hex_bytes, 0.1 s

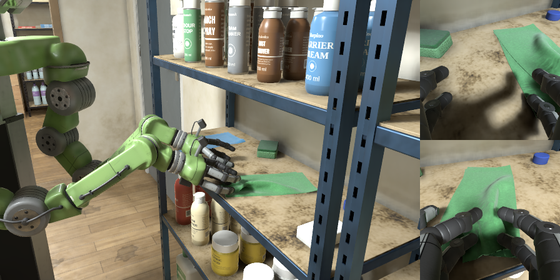R 58 424 840, 89 41 17, 19 -1 -98, 17, tips 18 -16 147, 18 17 147, -18 16 146, -18 -24 147. L 56 423 976, 91 40 -7, -9 4 -100, 100, tips 18 58 146, 18 -58 147, -18 -58 147, -18 58 146. Camera 452, 0 34 94, 100 0 0

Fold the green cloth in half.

80081B800800800800F1A80081A8008007E98008007E77FA8008167FC80080080080080080034780080080080080080080080080080080C800
